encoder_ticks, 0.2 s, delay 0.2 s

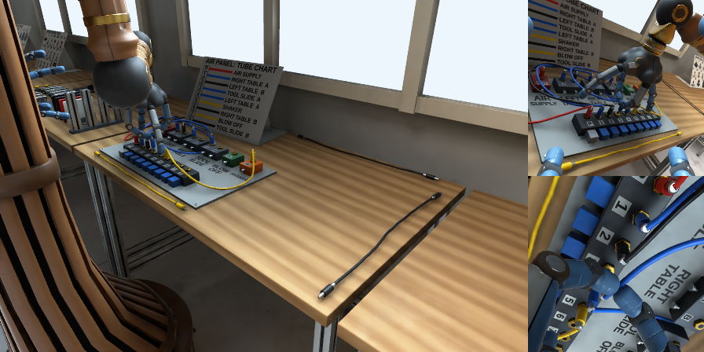R joints -84 -11 27 108 5 -98 73, 311 66 89, 0 0 -100, 97 -25 0, 0, tips 0 -9 164, 121 0 174, 0 10 164, -121 0 175. L joints 13 -56 33 98 126 -90 33, 122 297 244, 84 -55 2, -19 -26 95, 195, tips 0 110 179, 110 0 179, 0 -109 179, -109 0 179. Torso joints 623. Camera -220 -1006 505, 63 64 -44, 72 -70 0
1087,1927,2350,3273,2101,932,2882,0,0,-9,164,121,0,174,0,10,164,-121,0,175,2196,1414,2423,3161,3480,1026,2429,195,0,110,179,110,0,179,0,-109,179,-109,0,179,623

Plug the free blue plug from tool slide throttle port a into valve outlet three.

1088,1929,2350,3270,2101,934,2881,0,0,-3,160,121,0,174,0,2,159,-121,0,175,2196,1414,2423,3161,3480,1027,2429,195,0,110,179,110,0,179,0,-110,179,-110,0,179,623
